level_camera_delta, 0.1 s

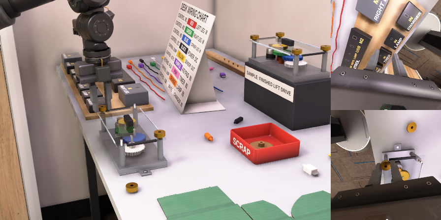R -179 382 1080, 0 100 0, 90 0 44, 24. L -239 319 1390, 0 100 0, -81 0 -59, 35. Base. Camera 1272, -1 35 94, 100 3 0

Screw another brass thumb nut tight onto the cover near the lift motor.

R499499500500556500497 L500500500 B500500500
